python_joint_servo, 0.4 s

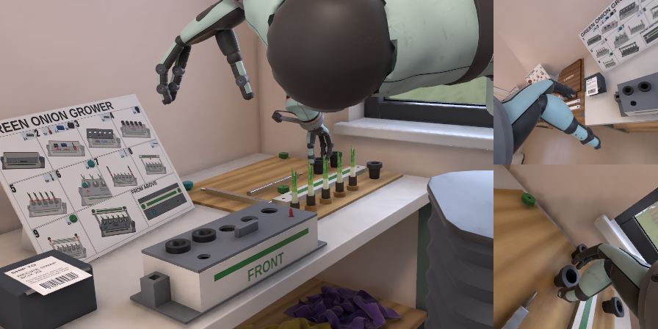R joints 62 75 -111 54 -113 71 -78, 354 -699 49, 0 0 -100, -50 -87 0, 49, tips 13 8 104, 20 70 105, 5 70 105. L joints 71 48 -43 119 103 -131 119, 458 114 334, 0 0 -100, -100 0 0, 81, tips 13 10 103, 18 -89 104, 3 -90 105. Torso joints 358. Base. Camera 294 807 421, 16 -96 -25, -99 -16 -5
right.servo_j([1.082, 1.312, -1.946, 0.942, -1.967, 1.248, -1.357])
right.gripper.move(0.049)
right.move_thumb(0.013, 0.008, 0.104)
right.move_index(0.020, 0.070, 0.105)
right.move_middle(0.005, 0.070, 0.105)
left.servo_j([1.246, 0.837, -0.753, 2.081, 1.804, -2.286, 2.072])
left.gripper.move(0.081)
left.move_thumb(0.013, 0.010, 0.103)
left.move_index(0.018, -0.089, 0.104)
left.move_middle(0.003, -0.090, 0.105)
torso.move(0.358)
base.move(0.000, 0.000, 0.000)

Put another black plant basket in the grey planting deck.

right.servo_j([1.082, 1.312, -1.946, 0.943, -1.968, 1.248, -1.356])
right.gripper.move(0.038)
right.move_thumb(0.013, 0.014, 0.104)
right.move_index(0.020, 0.065, 0.105)
right.move_middle(0.005, 0.065, 0.105)
